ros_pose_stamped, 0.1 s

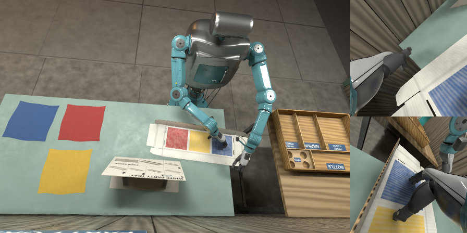R 549 76 815, 7 -1 -100, 43 90 3, 96, tips 15 -10 122, 21 106 124, 4 106 126. L 697 196 830, 4 -11 -99, -99 14 -6, 0, tips 64 -95 80, 23 -80 105, 5 -84 111. Base. Camera 960 -376 2076, -42 11 -90, 0 99 13
right_pose: {position: {x: 0.5485, y: 0.0759, z: 0.8153}, orientation: {x: 0.220, y: 0.975, z: 0.006, w: 0.036}}
right_gripper: {position: 0.0960}
right_thumb: {thumb_x: 0.0152, thumb_y: -0.0104, thumb_z: 0.1222}
right_index: {index_x: 0.0214, index_y: 0.1061, index_z: 0.1240}
right_middle: {middle_x: 0.0042, middle_y: 0.1063, middle_z: 0.1259}
left_pose: {position: {x: 0.6972, y: 0.1958, z: 0.8300}, orientation: {x: 0.655, y: -0.754, z: 0.054, w: 0.019}}
left_gripper: {position: 0.0000}
left_thumb: {thumb_x: 0.0642, thumb_y: -0.0952, thumb_z: 0.0795}
left_index: {index_x: 0.0234, index_y: -0.0804, index_z: 0.1049}
left_middle: {middle_x: 0.0047, middle_y: -0.0841, middle_z: 0.1111}
base: {forward: 0.0000, left: 0.0000, turn_left: 0.000}

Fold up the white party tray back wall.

right_pose: {position: {x: 0.5435, y: 0.0726, z: 0.7955}, orientation: {x: 0.219, y: 0.975, z: -0.013, w: 0.023}}
right_gripper: {position: 0.0866}
right_thumb: {thumb_x: 0.0196, thumb_y: -0.0075, thumb_z: 0.1228}
right_index: {index_x: 0.0214, index_y: 0.1059, index_z: 0.1244}
right_middle: {middle_x: 0.0061, middle_y: 0.1035, middle_z: 0.1279}
left_pose: {position: {x: 0.6991, y: 0.1926, z: 0.8120}, orientation: {x: 0.654, y: -0.754, z: 0.055, w: 0.025}}
left_index: {index_x: 0.0235, index_y: -0.0809, index_z: 0.1051}
left_middle: {middle_x: 0.0047, middle_y: -0.0839, middle_z: 0.1110}
base: {forward: 0.0001, left: 0.0000, turn_left: 0.000}
